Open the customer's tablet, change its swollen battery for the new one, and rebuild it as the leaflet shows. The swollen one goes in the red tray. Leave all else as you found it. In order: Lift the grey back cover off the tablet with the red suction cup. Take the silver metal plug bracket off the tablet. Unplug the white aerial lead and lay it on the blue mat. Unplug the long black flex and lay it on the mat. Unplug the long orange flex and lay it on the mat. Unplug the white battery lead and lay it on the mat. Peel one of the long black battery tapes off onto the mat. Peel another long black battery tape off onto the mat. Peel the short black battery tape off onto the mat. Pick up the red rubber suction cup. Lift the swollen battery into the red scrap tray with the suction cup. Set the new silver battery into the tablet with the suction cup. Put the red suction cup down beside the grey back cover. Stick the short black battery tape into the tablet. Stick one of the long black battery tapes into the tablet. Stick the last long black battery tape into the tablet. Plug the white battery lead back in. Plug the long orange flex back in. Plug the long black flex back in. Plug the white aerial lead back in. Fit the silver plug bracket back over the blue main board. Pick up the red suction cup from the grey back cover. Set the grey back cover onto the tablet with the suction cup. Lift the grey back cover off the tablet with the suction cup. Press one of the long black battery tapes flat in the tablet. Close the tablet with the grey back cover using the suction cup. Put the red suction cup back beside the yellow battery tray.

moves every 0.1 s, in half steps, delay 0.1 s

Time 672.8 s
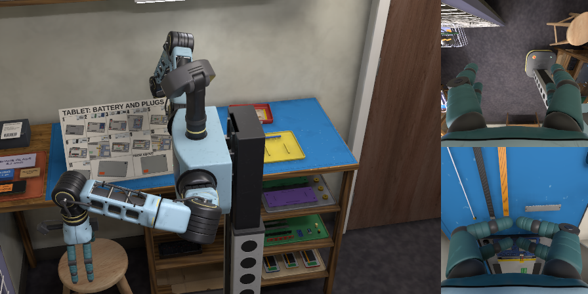C536 R441837759497600500520501402003t519490609i519510609m481510609r481490609e468722717 L421758488500600502484498599112t519566631i519434631m481434631r481566631e492724487

R570506521
R568506520500502497500
R568506520500502497500
R562510518
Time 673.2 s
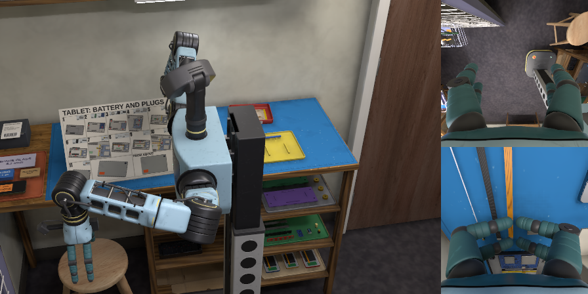C536 R454838763498600500519501402003t519490609i519510609m481510609r481490609e473723718 L421758488500600502484498599112t519566631i519434631m481434631r481566631e492724487

R555514517
R546518513
R535518510
R522514504
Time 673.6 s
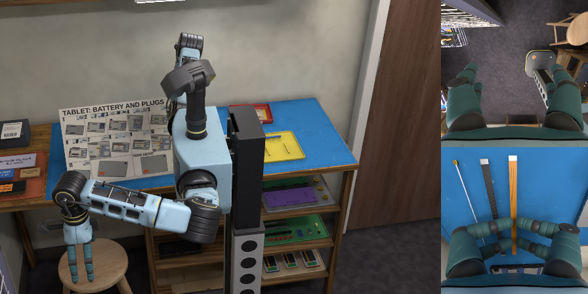C536 R461841765499600500519501402003t519490609i519510609m481510609r481490609e476725719 L421758488499600502484498599112t519566631i519434631m481434631r481566631e492724487

hold
R504502501
hold
hold
hold
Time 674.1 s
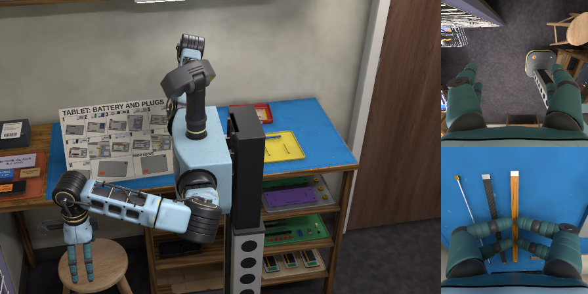C536 R463842766499600501519501402003t519490609i519510609m481510609r481490609e476726720 L421758488499600502484498599112t519566631i519434631m481434631r481566631e492724487

hold
R501502498
hold
R503504500
hold
R503504500
hold
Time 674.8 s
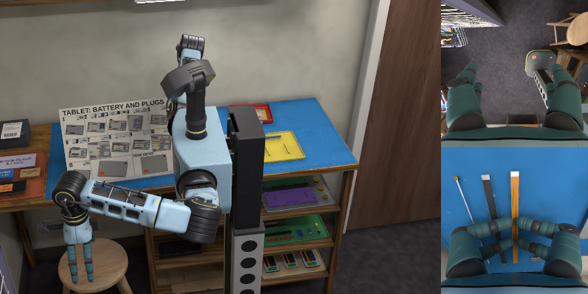C536 R463843766499600501519501402003t519490609i519510609m481510609r481490609e476726720 L421758488499600502484498599112t519566631i519434631m481434631r481566631e492724487

R501504498
hold
R501504498
hold
